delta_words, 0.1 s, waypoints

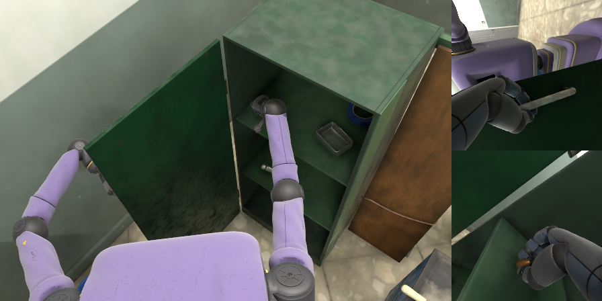R 44 1154 910, 20 95 24, -54 -10 84, 8, tips 15 29 104, 26 53 106, 7 53 106. L -400 1117 604, 82 56 10, -12 0 99, 0, tips 17 -38 103, 26 -41 104, 7 -41 104. Camera 2031, -7 84 55, 100 8 0

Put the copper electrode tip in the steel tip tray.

R right 60 up 30 near 30 tipnear 1 cw 7 tipright 4 close 8t503508498i500493498m500497499 L left 4 near 2 tipaway 0t505472482i500520485m500508495
